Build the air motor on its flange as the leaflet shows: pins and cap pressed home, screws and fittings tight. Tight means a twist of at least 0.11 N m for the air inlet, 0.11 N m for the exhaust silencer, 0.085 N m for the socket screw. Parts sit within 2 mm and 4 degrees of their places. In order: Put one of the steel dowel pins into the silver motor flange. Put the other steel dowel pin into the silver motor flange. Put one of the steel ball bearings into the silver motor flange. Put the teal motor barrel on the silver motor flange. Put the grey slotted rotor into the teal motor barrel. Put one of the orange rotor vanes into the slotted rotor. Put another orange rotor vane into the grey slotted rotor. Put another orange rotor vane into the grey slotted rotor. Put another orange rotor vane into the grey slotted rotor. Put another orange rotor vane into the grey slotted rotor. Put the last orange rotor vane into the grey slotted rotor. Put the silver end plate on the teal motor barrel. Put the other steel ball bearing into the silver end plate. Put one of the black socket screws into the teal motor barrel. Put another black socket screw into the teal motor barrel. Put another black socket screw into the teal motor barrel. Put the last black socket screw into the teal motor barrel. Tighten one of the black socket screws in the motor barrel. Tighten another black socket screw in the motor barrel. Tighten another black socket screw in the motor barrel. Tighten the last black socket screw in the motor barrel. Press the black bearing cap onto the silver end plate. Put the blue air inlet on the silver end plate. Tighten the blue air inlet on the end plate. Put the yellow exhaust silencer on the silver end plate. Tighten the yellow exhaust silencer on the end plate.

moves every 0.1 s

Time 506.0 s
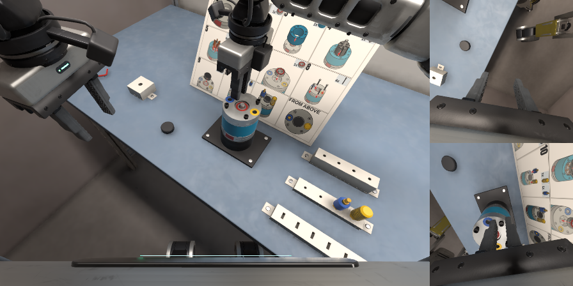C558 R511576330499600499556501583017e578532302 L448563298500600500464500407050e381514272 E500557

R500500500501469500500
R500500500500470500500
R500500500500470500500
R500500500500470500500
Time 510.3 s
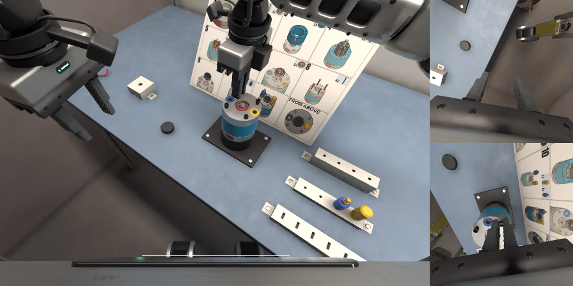C558 R511576330499600500564501577009e578532302 L448563298500600500464500407050e381514272 E500557

R500500500500539500500
R500500500500540500500
R500500500500540500500
R500500500500539501500
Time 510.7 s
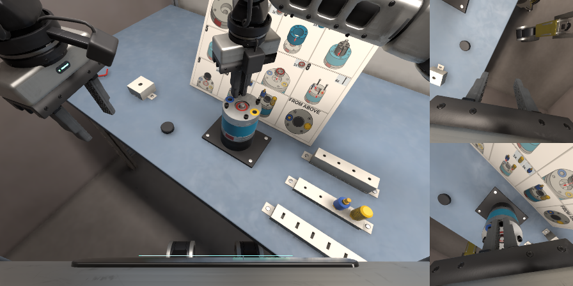C558 R511576330499600501596501527009e578532302 L448563298500600500464500407050e381514272 E500557

R500500500500539501500
R500500500500539500500
R500500500500539500500
R500500500500539500500
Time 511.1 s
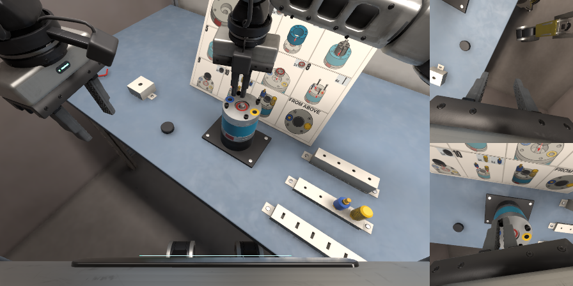C558 R511576330499600501595501468009e578533302 L448563298500600500464500407050e381514272 E500557

R500500500499539500500
R500500500499540500500
R500500500500540500500
R500500500500539500500
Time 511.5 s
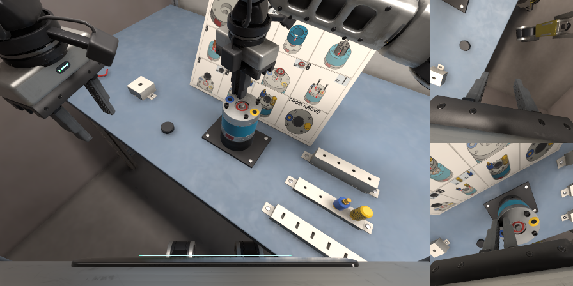C557 R515577334500600501559501419009e580535306 L451564303500600500463500407050e384514278 E500557

R500500500500539500500
R500500500500539500500
R500500500500530500500
R500500500500515500500
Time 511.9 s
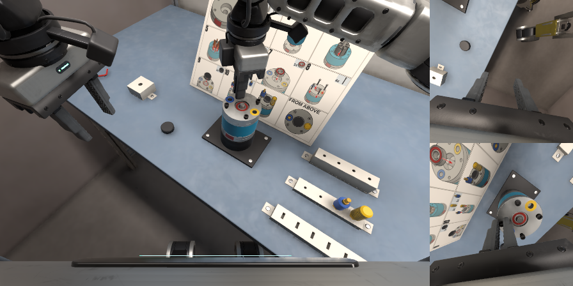C558 R512576330500600501515501401009e577535302 L448563298500600500464500407050e381514272 E500557

hold
hold
R500500500500499500508
hold
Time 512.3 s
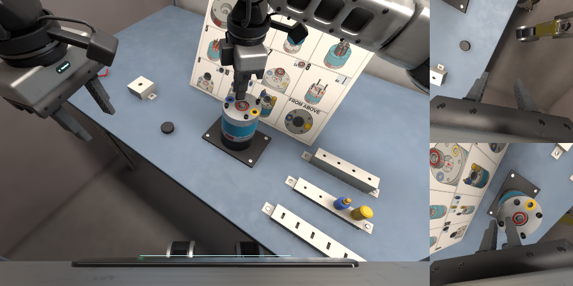C558 R512576330500600501514501401017e577535302 L448563298500600500464500407050e381514272 E500557

R500501500500500500500
hold
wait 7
R500500500500500500496
hold
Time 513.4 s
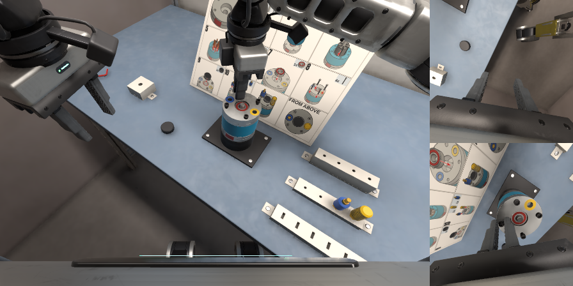C557 R515577334500600501513501401013e580536306 L451564303500600500463500407050e384514278 E500557

R500500500500500500497
hold
R500500500500500500497
hold
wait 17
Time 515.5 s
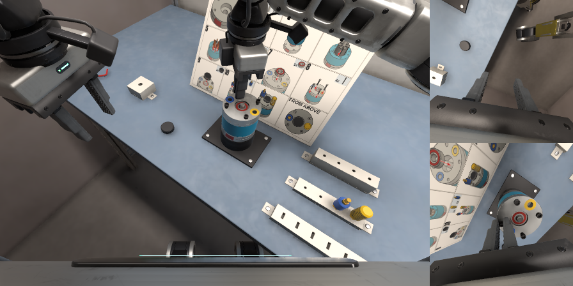C558 R512576330500600501514501401009e577535302 L448563298500600500464500407050e381514272 E500557

R500500500500500500507
hold
hold
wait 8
R500500500500493500500
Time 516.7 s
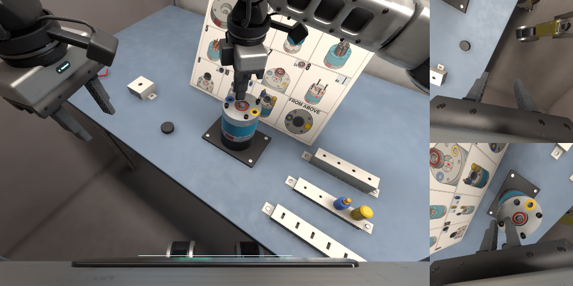C558 R512576330500600501514501401016e577535302 L448563298500600500464500407050e381514272 E500557

R500500500500481500500
R500500500500472500500
R500500500500470500500
R500500500500470499500
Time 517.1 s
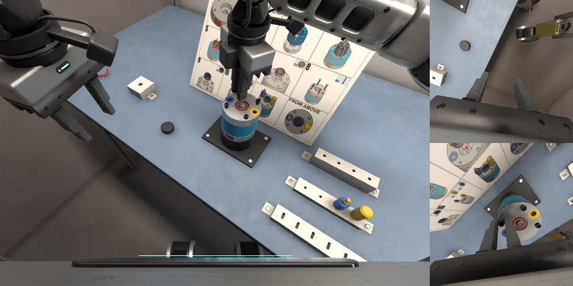C558 R512576330500600501549501413016e577535302 L448563298500600500464500407050e381514272 E500557

R500500500500469499500
R500500500500469500500
R500500500500470500500
R501500500500470500500
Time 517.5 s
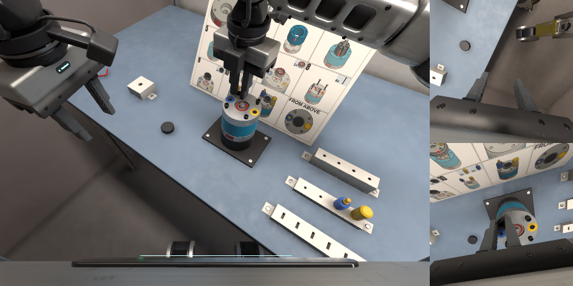C558 R512576330500600501583500444016e577534302 L448563298500600500464500407050e381514272 E500557

R500500500500470500500
R500500500500470500500
R500500500500469499500
R500500500500469499500
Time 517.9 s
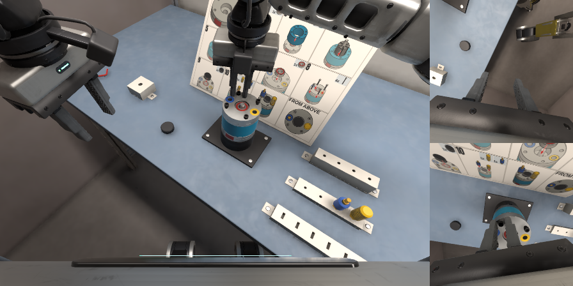C558 R512576330500600501599500487016e577533302 L448563298500600500464500407050e381514272 E500557

R500500500500470500500
R500500500500470500500
R500500500500470500500
R499500500500469500500
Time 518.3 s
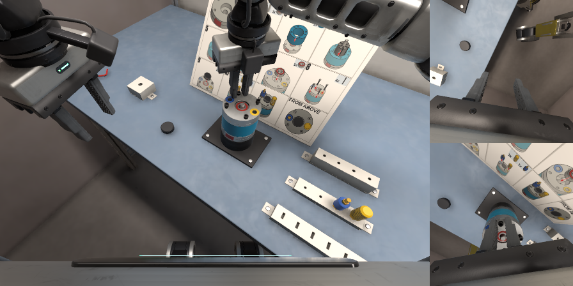C557 R515577334500600501595499531016e581533306 L451564303500600500463500407050e384514278 E500557

R500500500500469499500
R500500500500470499500
R500500501499470500500
R500500501499470500500
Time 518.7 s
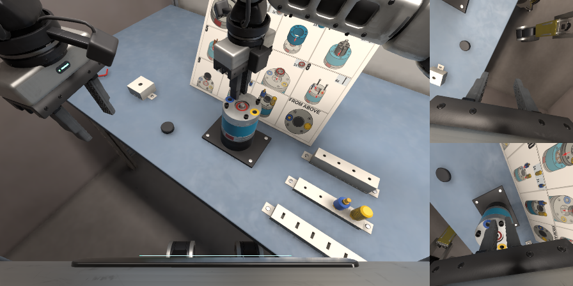C558 R511576330500600501570499572016e577531302 L448563298500600500464500407050e381514272 E500557

R501500500500470500500
R500500499500469500500
R500500500500469500500
R500500500500470500500
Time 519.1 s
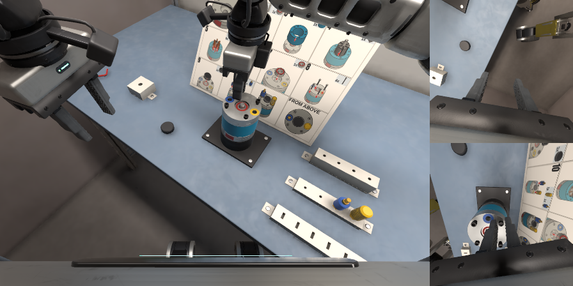C557 R515577334500600501531499595016e581531306 L451564303500600500463500407050e384514278 E500557

R501500500500470499500
R500500500500470499500
R500500500500476500500
hold
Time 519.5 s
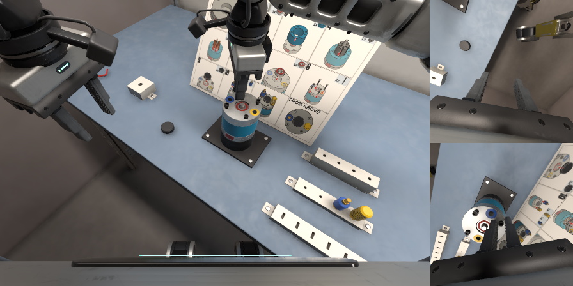C558 R512576330501600501488499599016e578530302 L448563298500600500464500407050e381514272 E500557

hold
R500500500500500500500
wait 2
R499500500
hold
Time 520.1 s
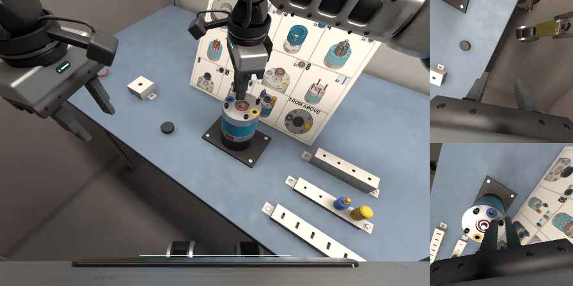C557 R515577334500600501487499599016e581531306 L451564303500600500463500407050e384514278 E500557

hold
hold
R500500500500500500496
hold
R500500500500500500497
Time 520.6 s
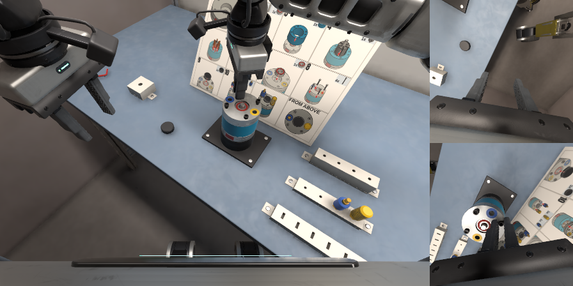C558 R511576330500600501486499599009e578530302 L448563298500600500464500407050e381514272 E500557

hold
R500500500500500500497
hold
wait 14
R500500500500503500500
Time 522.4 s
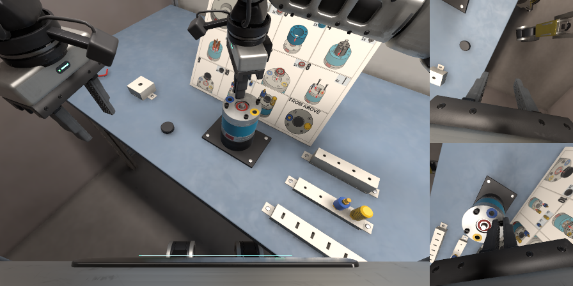C558 R511576330500600501486499599009e578530302 L448563298500600500464500407050e381514272 E500557

R500500500500510500500
R500500500500514500500
R500500500500515500500
R500500500500515500500
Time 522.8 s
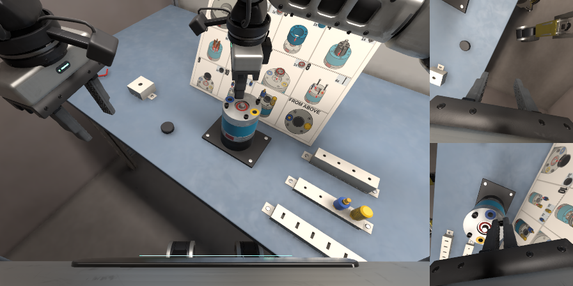C558 R511576330501600501504499600009e578530302 L448563298500600500464500407050e381514272 E500557

R500500500500515500500
R500500500500515500500
R500500500500515501500
R500500500500515501500
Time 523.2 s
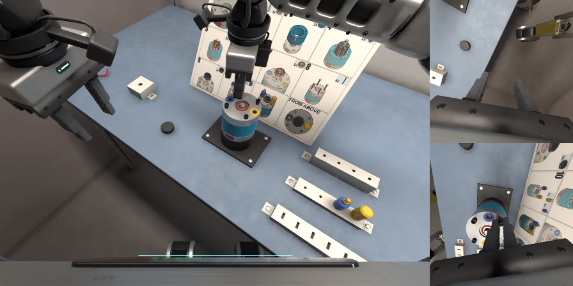C558 R511576330500600501527499596009e578531302 L448563298500600500464500407050e381514272 E500557

R500500500500515500500
R500500500500515500500
R500500500500515500500
R500500500500515500500
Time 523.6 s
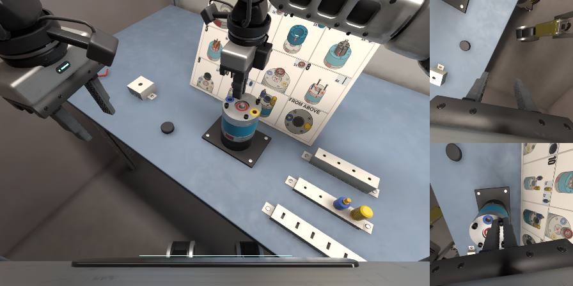C558 R511576330500600501548499588009e578531302 L448563298500600500464500407050e381514272 E500557

R500500500500515500500
R500500500501515500500
R500500500501515500500
R500500500500515500500
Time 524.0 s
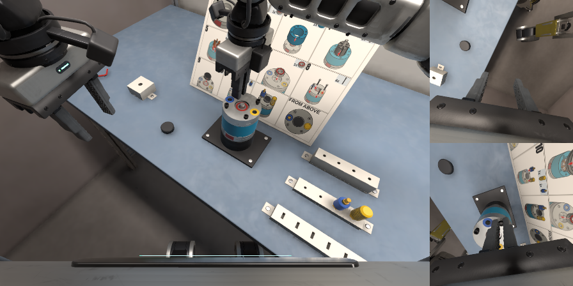C557 R515577334500600501568499573009e581532306 L451564303500600500463500407050e384514278 E500557

R500500500500516500500
R500500500500512500500
R500500500500505500500
hold
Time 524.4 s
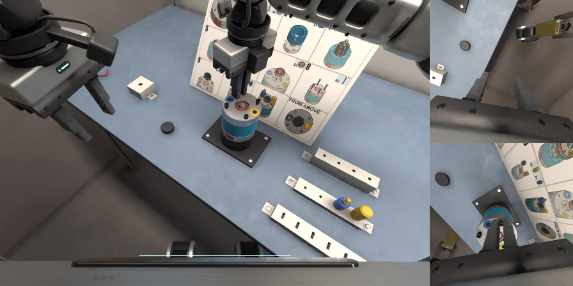C558 R511576330501600501579499562009e577532302 L448563298500600500464500407050e381514272 E500557

hold
R500500500500508500500
R500500500500523500500
R500500500500533501500
